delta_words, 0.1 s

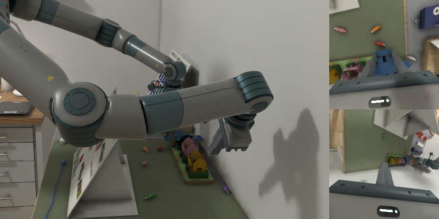R 147 391 949, -15 76 64, -17 -65 74, 0. L 51 558 1473, 0 100 -1, -14 1 99, 57. Base. Camera 1412, 1 29 96, 100 -5 0

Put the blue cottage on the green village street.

R right 0 L right 1 down 5 near 6 close 3 B500500500
